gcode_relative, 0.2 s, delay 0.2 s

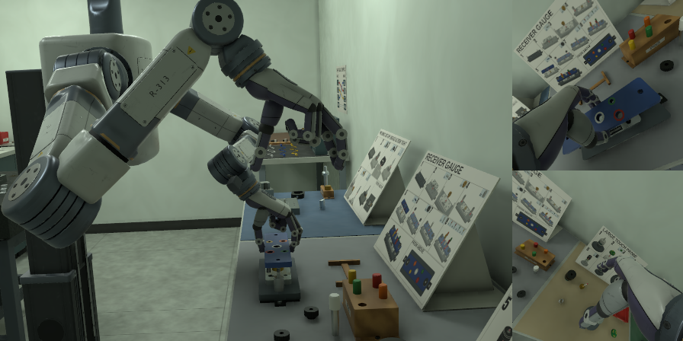R 432 -442 355, 0 0 -100, 100 0 0, 96, tips 15 -12 123, 23 106 124, 6 106 125, -10 40 66, -21 39 59. L 400 8 89, 0 0 -100, -100 -1 0, 52, tips 15 -14 124, 24 -81 125, 7 -81 125, -10 -42 56, -22 -42 51. Base. Camera 394 -1227 475, -3 99 -16, 100 2 -5

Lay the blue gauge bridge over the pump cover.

T2 G91 G1 X-0.5 Y0.0 Z-4.6 A0.0 B0.0 C0.0 S37.2
